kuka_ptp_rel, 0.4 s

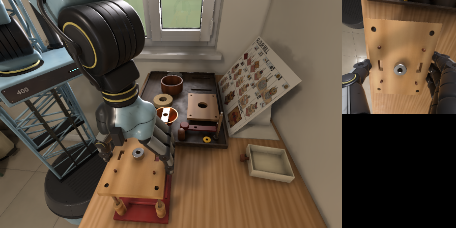R joints 8 31 10 106 -7 44 -27, 697 -3 1020, 0 0 -100, 84 54 0, 134, tips 0 -77 177, 30 81 179, 0 80 179, -30 80 179. Torso joints 555. Camera 912 -141 1364, -46 60 -66, 81 59 -3

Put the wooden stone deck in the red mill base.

PTP_REL {A1 -0.03, A2 0.55, A3 -0.11, A4 0.11, A5 -0.13, A6 -0.65, A7 0.04}
GRIP(119.2)
